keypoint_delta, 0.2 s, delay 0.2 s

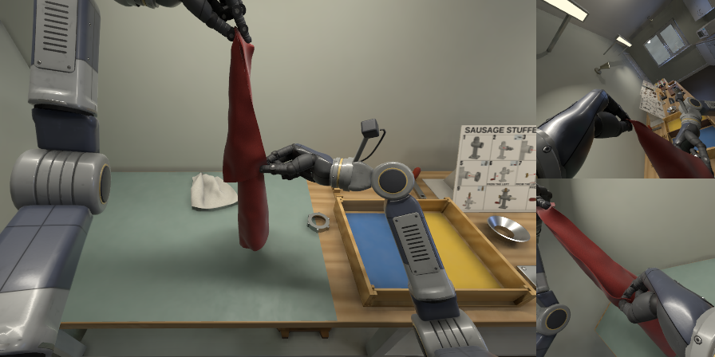R -8 269 378, -96 14 -25, -25 0 97, 0, tips 16 43 121, 17 51 123, 6 44 65, -10 41 58, -21 41 53. L -43 48 440, 61 79 10, -77 62 -14, 0, tips 13 -42 125, 17 -52 126, 6 -45 63, -10 -43 56, -22 -41 51. Base. Head 0 38. Camera 1453, 0 62 79, 100 0 0

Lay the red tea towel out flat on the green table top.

R501498498500499501500499501t503525488i505476487m500501498r499502498l500501498 L500501501t506463482i507535480m500500500r500500500l500500501 B500500500
